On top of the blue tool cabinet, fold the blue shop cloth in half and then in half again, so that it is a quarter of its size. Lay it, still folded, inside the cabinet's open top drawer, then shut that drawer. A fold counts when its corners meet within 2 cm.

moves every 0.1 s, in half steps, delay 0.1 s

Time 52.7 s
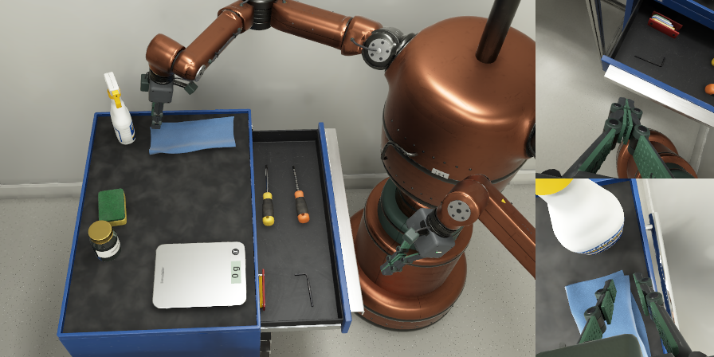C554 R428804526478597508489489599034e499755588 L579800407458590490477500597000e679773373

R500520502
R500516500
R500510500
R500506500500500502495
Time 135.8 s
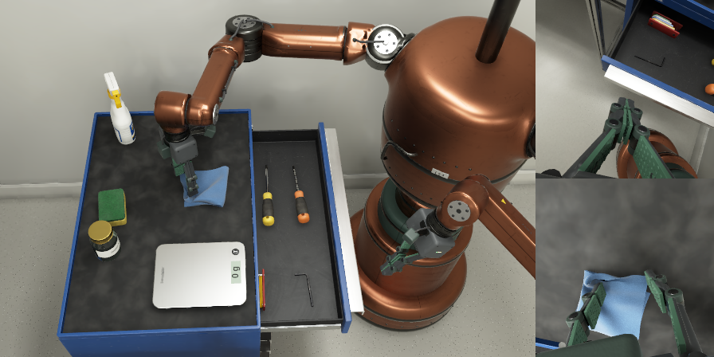C554 R452808475502600496447504585070e490758557 L578800407458590490477500597000e679773373

R508472510500468500500
R511486515500442500506
R514496519500424500500
R518500520500418500503
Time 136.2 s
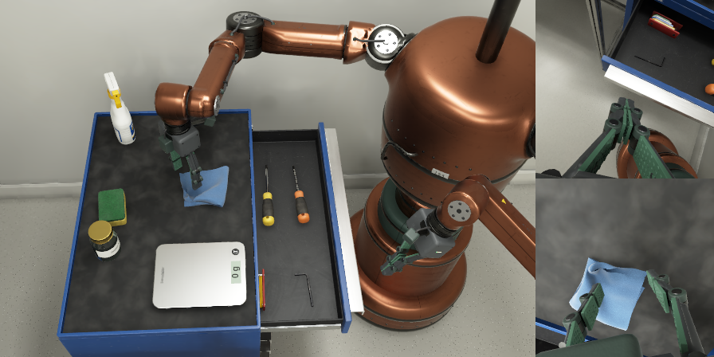C554 R454803477503600497430504571076e490755558 L579800407458590490477500597000e679773373

R518502520502416500500
R518504522502418500503
R518504522502418500500
R518504522500424500500e504492521
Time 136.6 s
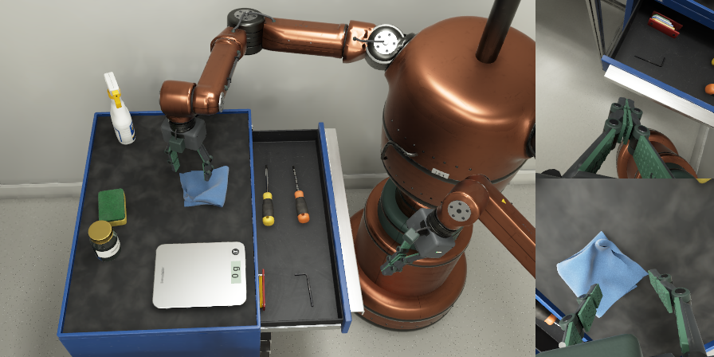C554 R456804481503600499404504529082e491755561 L579800407458590490477500597000e679773373

R514502513500446500500e503492515
R507500508500472500500
hold
hold
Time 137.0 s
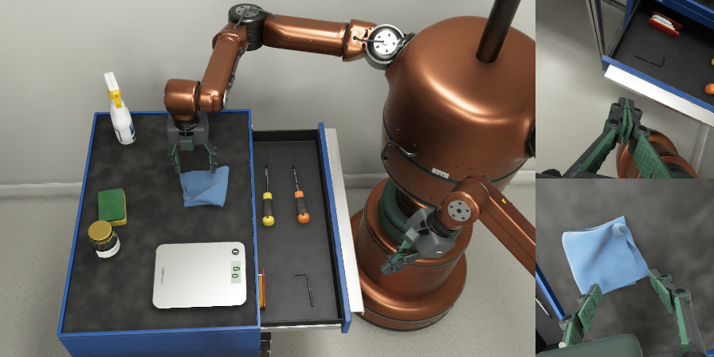C554 R458804483503600500400503499082e491754564 L579800407458590490477500597000e679773373

hold
R506502499500500500513
R515506499500500500527
R518510500500498500500
R520510502500498500534
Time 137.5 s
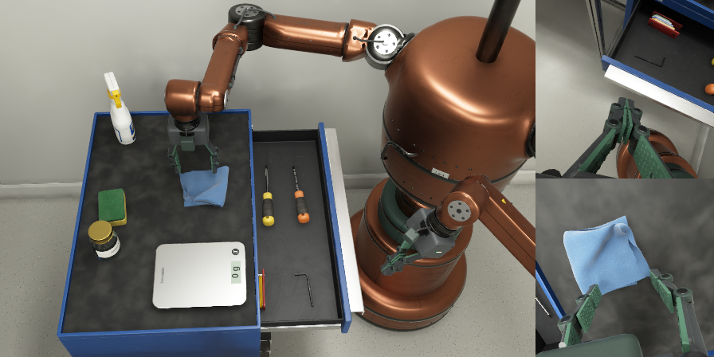C554 R459805483503600500400503499088e491754564 L579800407458590490477500597000e679773373

R520510502
R520512500500498500526
R516514499
R514518501
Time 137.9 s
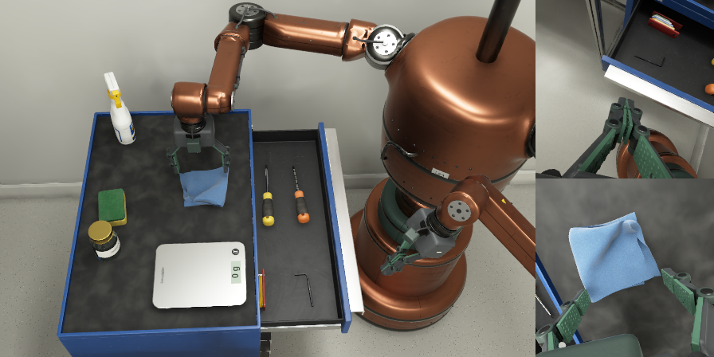C554 R463807483503600500400503498122e492755566 L579800407458590490477500597000e679773373

R508524502
R504530501
R502528500
R500522500
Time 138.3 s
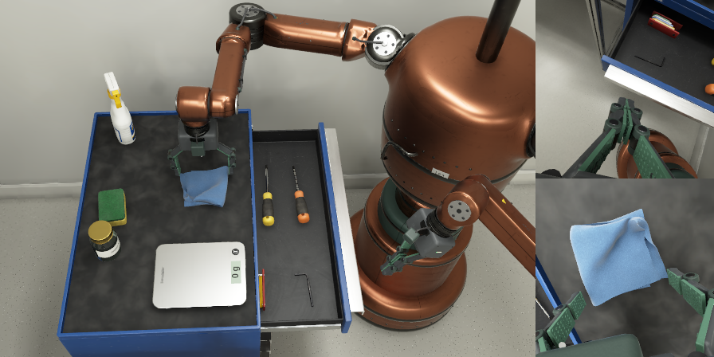C554 R464810483503600500400503497130e492756567 L579800407458590490477500597000e679773373

R500514500
R500510500
hold
hold
